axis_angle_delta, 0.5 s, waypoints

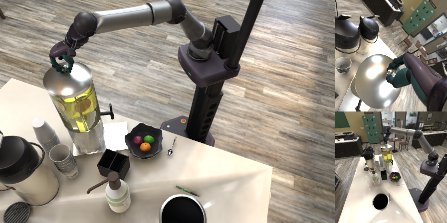R 748 78 560, 1 0 -100, 88 -48 1, 11, tips 15 34 124, 23 60 125, 7 60 124, -10 43 56, -22 42 51. Camera 735 869 1282, -30 -51 -81, -90 43 7

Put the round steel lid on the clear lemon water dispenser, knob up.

position: 0.0 0.0 -0.2; rotation: 0.07 1.00 -0.01 0.3; gripper: 1.6; thumb: 0.0 -0.3 0.0; index: 0.0 0.4 0.0; middle: -0.1 0.3 0.0; ring: 0.0 -0.1 0.0; little: 0.0 0.0 0.0
